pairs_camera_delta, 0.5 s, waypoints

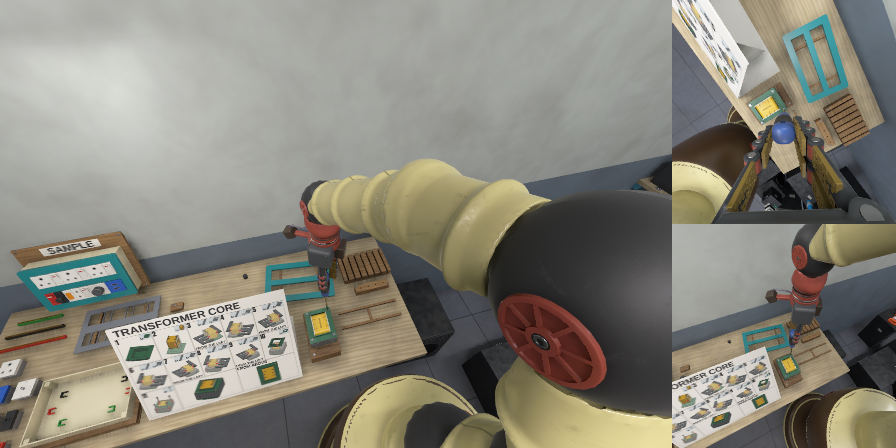R -26 144 729, -1 66 75, 24 -72 64, 31. Base. Camera 1684, 0 -66 -75

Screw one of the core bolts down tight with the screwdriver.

position x=+0 y=+2 z=+2 rotation rx=-0.1 ry=+10.6 rz=+12.0 grip=-5 | base forward=+0 left=+0 turn_left=+0.0
